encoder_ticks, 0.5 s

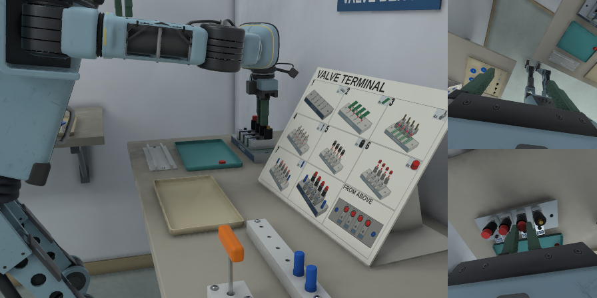R joints 105 15 -86 63 -98 88 -121, 609 -105 96, 1 0 -100, -20 -98 0, 17. L joints 10 127 45 121 -45 92 -129, 330 279 391, 0 0 -100, 0 -100 0, 110. Torso joints 443. Base. Camera -52 -1196 381, 42 86 -28, 90 -44 -1
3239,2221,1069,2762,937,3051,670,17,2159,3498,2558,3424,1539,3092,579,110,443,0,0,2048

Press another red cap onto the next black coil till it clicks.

3239,2221,1070,2760,938,3051,669,32,2159,3498,2558,3424,1540,3093,579,110,443,0,0,2048
